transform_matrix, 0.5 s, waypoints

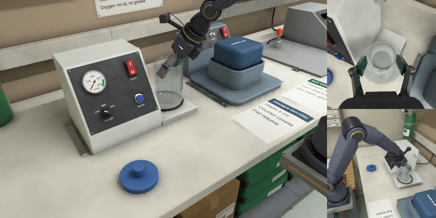R 580 95 145, 51 26 -82, 46 -89 0, 75. Camera -7 476 465, 71 -43 -56, -54 -84 -4
matrix: 0.730 0.459 0.507 0.580 0.376 -0.888 0.264 0.095 0.571 -0.002 -0.821 0.145; gripper: 0.075

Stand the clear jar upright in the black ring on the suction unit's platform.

matrix: 0.718 0.484 0.500 0.599 0.399 -0.875 0.275 0.099 0.571 0.002 -0.821 0.140; gripper: 0.066
